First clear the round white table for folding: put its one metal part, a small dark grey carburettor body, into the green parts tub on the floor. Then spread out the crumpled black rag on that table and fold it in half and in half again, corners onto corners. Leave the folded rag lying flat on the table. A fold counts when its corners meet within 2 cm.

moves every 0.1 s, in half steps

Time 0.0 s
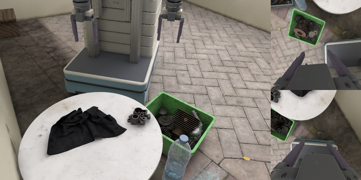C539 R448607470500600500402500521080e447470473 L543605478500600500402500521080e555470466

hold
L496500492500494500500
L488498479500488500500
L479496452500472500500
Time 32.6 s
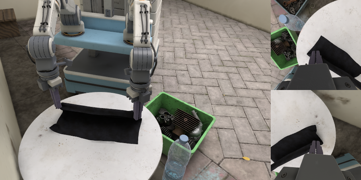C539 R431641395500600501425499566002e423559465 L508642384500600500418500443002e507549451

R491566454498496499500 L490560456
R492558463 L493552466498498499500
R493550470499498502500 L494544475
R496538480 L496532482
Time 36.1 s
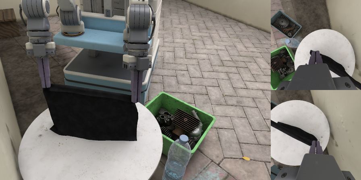C539 R429610389504593463402495479002e420536484 L505610374500593463413482454002e505532468

R498484493 L499484491
R497468484497498501500 L496466482497500501500
R495454477497496503500 L495454473
R493442470 L493442466
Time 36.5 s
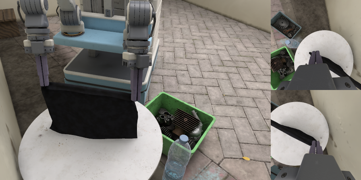C539 R429606387504592462403495478002e420536483 L505606371500593462413481454002e505533468

R492438468497496503500 L492438463497500501500
R492438468497496503500 L492438463496500501500
R492440470497494503500 L493440466
R492450474 L495450471
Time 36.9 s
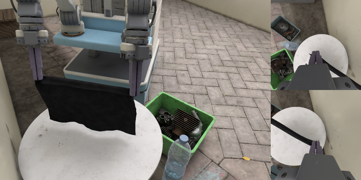C539 R428596381503592461403493476002e419539480 L504596365500592461413480454002e505536464

R494464481497496501500 L495464479
L498480489498500499500
R499490496
L501496498
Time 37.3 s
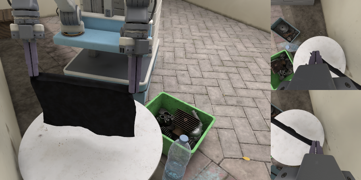C539 R427591379503591460404492474002e419541477 L503591363500592460413480454002e504538462

R500498500
hold
hold
hold
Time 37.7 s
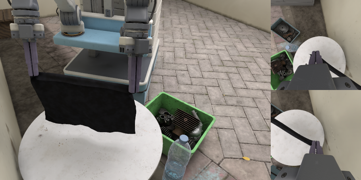C539 R428591379503591460404492474002e419541477 L503591363500592460413480455002e504538462

hold
hold
hold
hold
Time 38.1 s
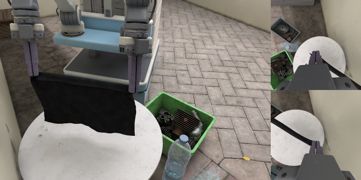C539 R427591379503591460404492474002e419541477 L503591363500591460413480455002e504538462

hold
hold
hold
hold
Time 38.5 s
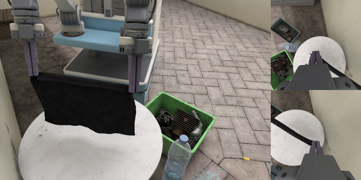C539 R427591379503591460404492474002e419541477 L503591363500592460413480455002e504538462

hold
hold
hold
hold
hold
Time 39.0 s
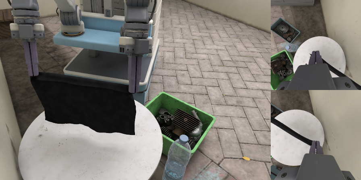C539 R427591379503591460404492474002e419541477 L503591363500592460413480455002e504538462

hold
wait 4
R499504497500502500500 L499504497
R498510495 L499510496499498502500
R498520493498504499500 L499520491497498501500
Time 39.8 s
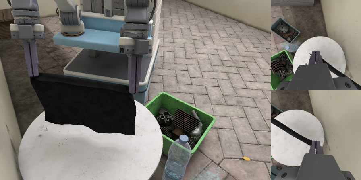C539 R427592379503591460404492475002e419542477 L503592362500591460413480454002e504538461

R498528493496504499500 L498530493497496503500
R502542505497504497500 L502540505
R509552524 L507552523497496501500
R515562548499502497500 L515560548
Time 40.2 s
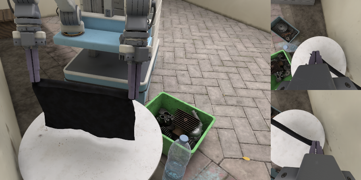C539 R428598379504591458403493477002e419540479 L503597363499591458415478453002e504537463

R519570566 L519570566
R522574576501500498500 L522574576501498498500
R523578580 L523580580
R522582582501500496500 L525582581501500496500
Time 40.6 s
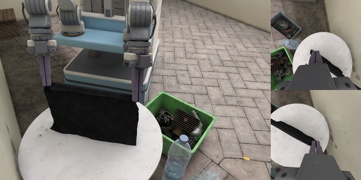C539 R431609390504591458403494477002e420533487 L506609374500591458415478452002e505531471

R522584582 L525584581
R522586582501498496500 L523586580
R523586580 L523586580501500498500
R521586579501498496500 L523588580
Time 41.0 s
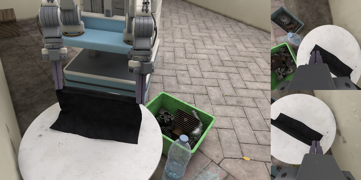C539 R434622401506591458403496477002e421529493 L510621385501591458415479452002e507527476

R522588577 L522586577501498496500
R520588575501500496500 L520586575
R517586572 L517586572
R514586570 L516586569501500498500
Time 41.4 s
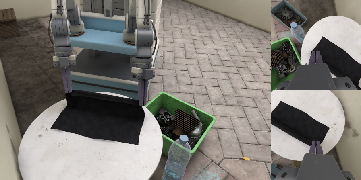C539 R438638415508591458403498477002e423529493 L513637399503591458415480452002e508527477

R514582569501498498500 L515584567499500497500
R512576562 L513576560
R509564552501498496500 L511566553
R507552541 L509552541501500498500
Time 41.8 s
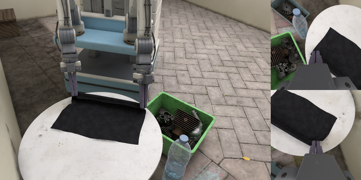C539 R440649424509591458403499476002e425531491 L515649408504591458415481452002e509529473

R506542532 L506540532
R503530522 L504528520
R501520515 L504520514
R501512509
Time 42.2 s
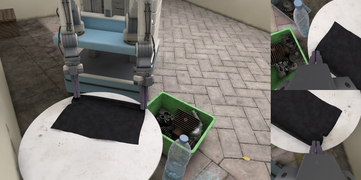C539 R440656430510591459403500476002e426533488 L516656413504591458414482452002e510531470

L501506504
hold
hold
hold
R499490497502504501500 L501492498502500501500
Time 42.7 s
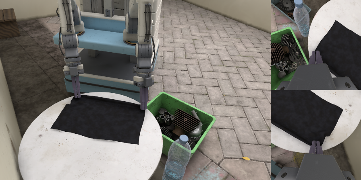C539 R441657430510591459403500476002e426533488 L516657414504591458414482451002e510532470

R498480495504508499500 L499482496504500501500
R496460486510514497500 L499466491508498501500
R494446481514518496500 L496452486512498502500
R493432472517522495500 L495440477514498503500
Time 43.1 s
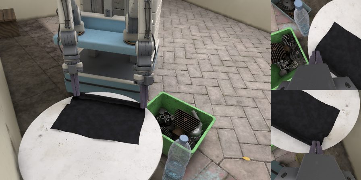C539 R440652428509592462402502482002e425531491 L516652413504592461415483450002e509530473

R489426464518524498500 L491432471516498503500
R487422453516524497500 L490430463514500503500
R486424444515524499500 L486430455512500502500
R484434435516524497500 L485440446512500502500
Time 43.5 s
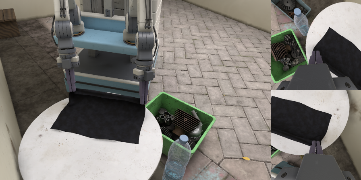C539 R438640422506595470400505495002e423529493 L514641407503595469415486449002e508527477

R482452430518528498500 L484456442514498503500
R481478426520532498500 L484480437520498503500
R481502426522536499500 L483500435522498503500
R481524426524538498500 L481520434522498503500
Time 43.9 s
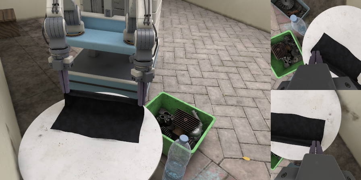C539 R436634410503598480401506513002e423535485 L512636397501598479416489447002e507531470

R481538428524538498500 L482534436523496502500
R483552433522536499500 L483548439523496502500
R484562437519532500500 L484556442521498501500
R486566444516528501500 L485560446518498502500
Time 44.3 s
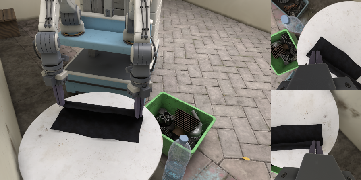C539 R433642399501600493406503533002e423550471 L509643387500600492417496444002e507543456

R488566449515524501500 L487560453515498501500
R490562456510518501500 L489556460511498500500
R492556463506512500500 L490550467506500500500
R492546470 L491544471504500499500
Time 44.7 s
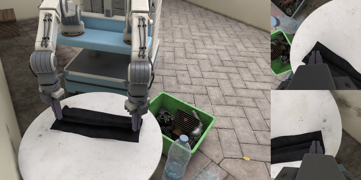C539 R431652391500600500410500544002e423566461 L507652380500600499418499443002e506556447

R494538475 L493536477
R496526482500502500500 L495526483
R496516488 L498516489
R498508493 L498508493
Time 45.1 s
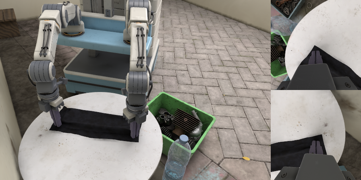C539 R430657388500600500411500545002e423574458 L506657377500600500418500443002e505562443

hold
hold
hold
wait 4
R501490504498502499500 L501492504
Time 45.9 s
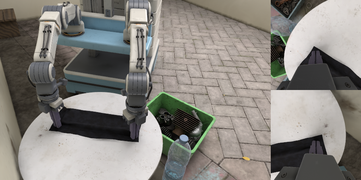C539 R430658387500600500411500545002e423575458 L506658376500600500418500443002e505563443

R503478510496504499500 L501484509500498500500
R505456521492506499500 L505470517
R508436530490508499500 L506458525
R513416543490506499500 L508446532500498500500
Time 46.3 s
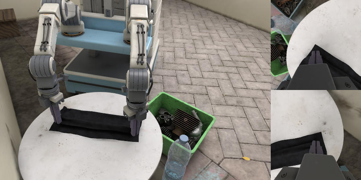C539 R431652390500600497412502548002e423566461 L506654378500600500418500442002e506559445

R514404551492506499500 L508440539
R515396560 L509438546502498501500
R516396563 L509440548
R513412553 L507450541
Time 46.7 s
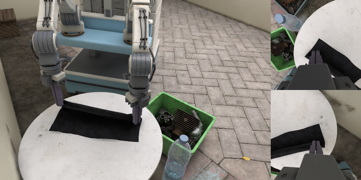C539 R433636399501600492413504550002e423548472 L508644385500600500419500442002e506549452

R509438535 L505464527
R501480503 L502488507
R494518475 L498508487
R489548454 L495526473
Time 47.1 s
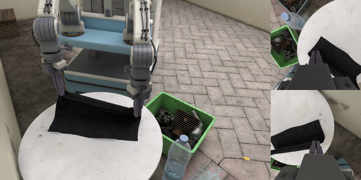C539 R434630401501600493413504550002e423545475 L508640388500600500419500442002e507546454

R484566442 L493534466
R485572440 L492540463
R486574442 L494544464
R487572447 L493546466
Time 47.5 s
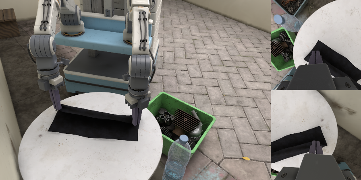C539 R432641392501600494413504550002e423557466 L507646382500600501419500442002e506553449

R487570453 L494544468
R489566460 L493542472498500499500
R492558468 L495538477
R494548475 L496532482
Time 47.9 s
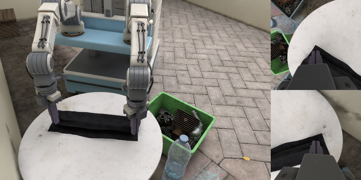C539 R430652385501600494413504550002e422569460 L506653377500600500419500442002e506560444

R496538480 L496526486
R496528486 L498518489
R499518491 L500514494
hold
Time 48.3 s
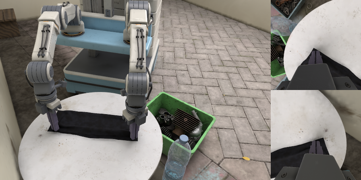C539 R429657382501600493413504550002e422575457 L506657375500600500419500442002e505564442

hold
L500500500
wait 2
R498500499
R499502497 L498500499
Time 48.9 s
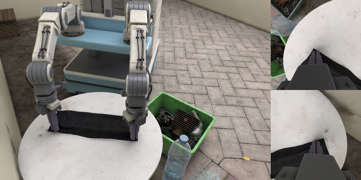C539 R429657382501600493413504550002e422576457 L506657375500600500419500442002e505564442

R498502495 L498502499
R498502495500500500540 L497504501500500500540
R498502495500500500540 L497504501500500500540
R499500497500500500535 L497502501500500500525
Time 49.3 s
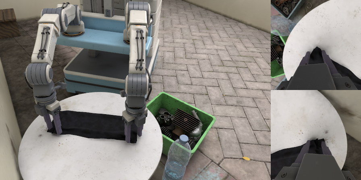C539 R429658381501600493413504550045e422578457 L505658375500600500419500442045e505564442

hold
R500500500
hold
R498498499 L500496500
R498488499 L503488499
R496476499498500499500 L503476497
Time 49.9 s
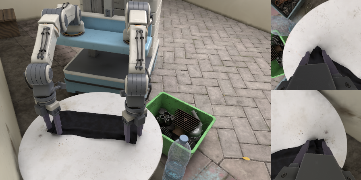C539 R429658381501600493413504550045e422578457 L505658375500600500419500442045e505564442

R496462499498498499500 L504462495500504500500
R496452499496496501500 L504452495500510500500
R501444503496488501500 L503448497500526500500
R509440505495480502500 L502448501500542500500
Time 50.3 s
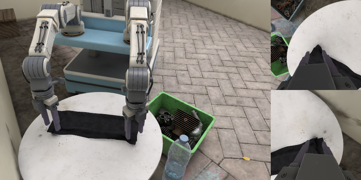C539 R428651381501600491412505548045e421573458 L506651374500600500416500446045e505562443

R518438508495472502500 L501452504500558500500
R524440510495468502500 L500454506500570500500
R525442513495466502500 L499456508500574500500
R523446512495468502500 L497460508500570500500
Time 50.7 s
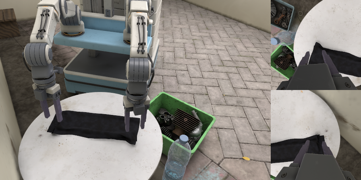C539 R432641383501599488406505533045e423565462 L506643375500600500402500478045e505558446

R518458508495476502500 L498466506500558500500
R513470507497482501500 L498476506500542500500
L499486504500524500500
hold
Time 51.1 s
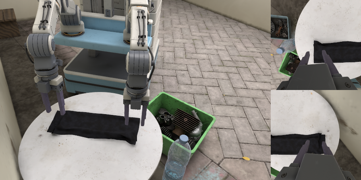C539 R434636384501599487402504522045e424560464 L506639376500600500400500504045e505555447

hold
hold
hold
R498502499500500500490 L501502498501510498485
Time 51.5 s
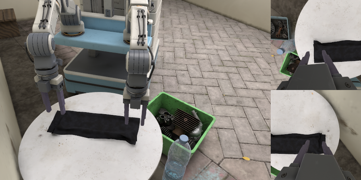C539 R434635384502599487402504520045e424560464 L505638376500600500400500507040e505555447

R499506497 L499506496501522498500
R495514496500498500500 L501514492500542500500
R494520494501498503500 L500520489500558500500
R492526493501496503500 L500524487500572500500
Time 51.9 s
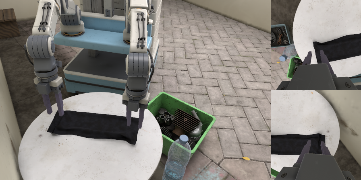C539 R433637383501599487402504520035e423561463 L506641375500600500405500530030e505557446

R493528491503496503500 L498526487500580500500
R492528493504496501500 L499526485500584500500
R492528493504496501500 L499526485500584500500
R492528493504496501500 L501526485500584500500
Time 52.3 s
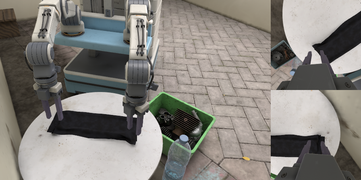C539 R432642382501599489402503517035e423566461 L505645373500600500428500570030e505561444

R493528491503496503500 L501526485500584500500
R493530491503496503500 L501528485500586500500
R492530493 L499528485500584500500
R492530493501496503500 L498528487500578500500
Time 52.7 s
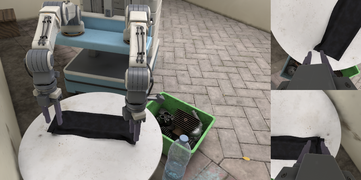C539 R431647381499600491401501515035e423572459 L505649370500600500468500595030e505566441

R492532493 L500528487500566500500
R496534494 L501532492500548500500
R497540497502498501500 L499534496500528500500
R499540497 L501536498498514499500
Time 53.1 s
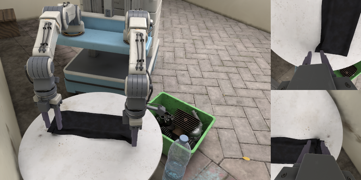C539 R430652380499600491401500514035e423576457 L505655369500600501494499600030e505571439

R500540500 L500532500
R500532500 L500528500
R500524500 L500520500500500500500
hold
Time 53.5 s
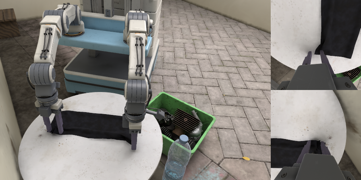C539 R430657380499600492401500514035e423579457 L505659369500600500496500600030e505572439

hold
R500500500
hold
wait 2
R500500500500500500493 L499500502500500500494
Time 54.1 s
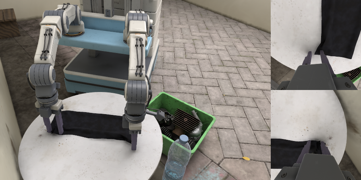C539 R430658380499600492401500514035e423579456 L505659369500600500495500600030e505573439

R500500500500500500486 L500500506500500500488
L499500508
R500500500500500500490 L499500508500500500492
R500500500500500500490 L499500508
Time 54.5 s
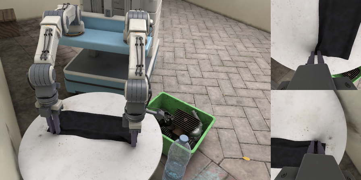C539 R430658380499600492401500514011e423579456 L505659370500600500495500600009e505572439

R500498500500500500497 L499500508500500500497
L499500508
R500498500500500500495 L499500508500500500495
R500500500 L499500508
